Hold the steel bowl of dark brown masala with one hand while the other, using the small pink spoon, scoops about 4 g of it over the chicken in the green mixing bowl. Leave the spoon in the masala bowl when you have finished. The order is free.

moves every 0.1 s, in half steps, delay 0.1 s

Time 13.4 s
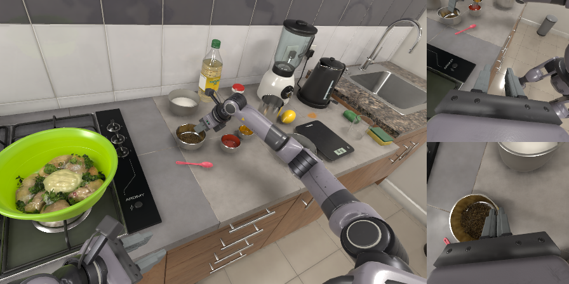C543 R506648423452583530559505581006e589622367 L489619297556557560570506429034e490618207

R495458481500492500500 L522522521e514518514
R488446461500486500500 L519518518
R480456432500476500500 L511512511
R472478407500466500500
R470492396498462499500e503514497
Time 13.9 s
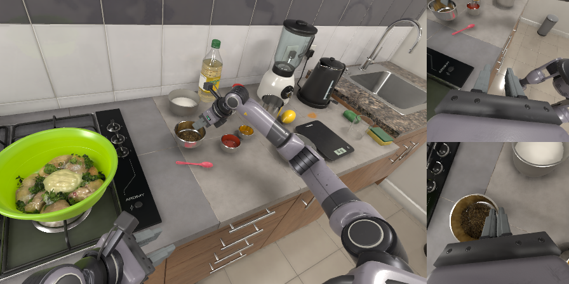C543 R503638412449583524547504588006e590620368 L493623301556557560570505429034e493621210

R468494395498462499500 L500500500
R467496392498460499500
R469496393498460499500
R469496393498462499500
R469494393497462501500
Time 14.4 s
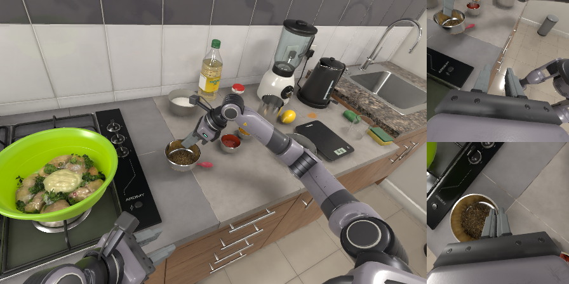C543 R495637384445583504514504599006e587623366 L493623302556557560570506429034e493621210

R471494394500462500500 L500500500
R471494394500462500500
R471494394498462499500
R472494397498462499500
R472494397500462500500e445514481
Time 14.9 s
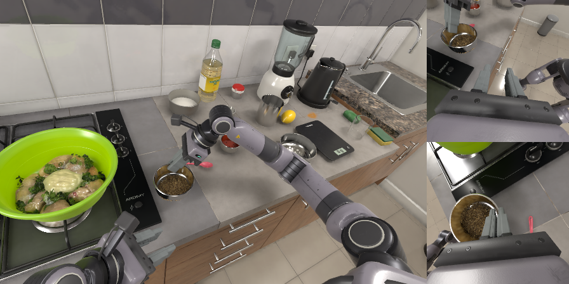C543 R487636356447584485479504598006e577627364 L493623302556557560570505429034e493621210

R475494395500462500500e443518475
R476494402498464499500
R478496414498468499500
R484498438498478499500
R489498461500486500500
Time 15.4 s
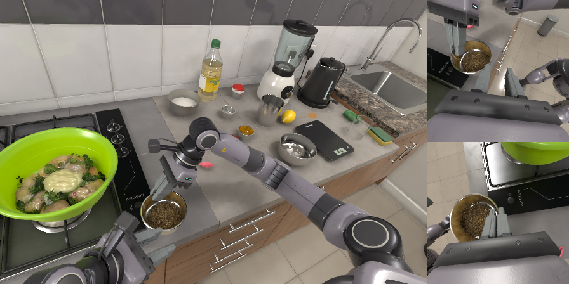C543 R481635331455584469450505586006e563629358 L493623302556557560570506429034e493621210

R496498483
hold
hold
hold
hold
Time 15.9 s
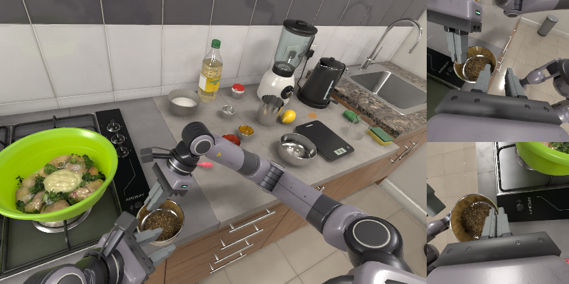C543 R480635327456584468446504584006e562629357 L493623302556557560570506429034e493621210

hold
L504506506501500498500
L509516514499500497503
L518528524499500497500
L526536532501500498497
